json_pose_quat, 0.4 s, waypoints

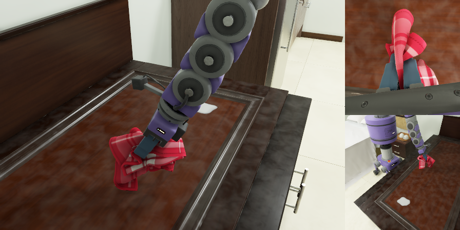R 622 74 648, 49 20 -85, 38 -93 1, 11. Base. Camera 252 471 1081, 49 -68 -54, -81 -58 -1
{"arm": {"position": [0.622, 0.074, 0.648], "rotation": [0.051, -0.943, -0.187, -0.272], "gripper": 0.011}, "base": [0.000, 0.000, 0.000]}

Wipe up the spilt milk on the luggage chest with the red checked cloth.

{"arm": {"position": [0.609, 0.037, 0.662], "rotation": [0.051, -0.946, -0.178, -0.266], "gripper": 0.005}}
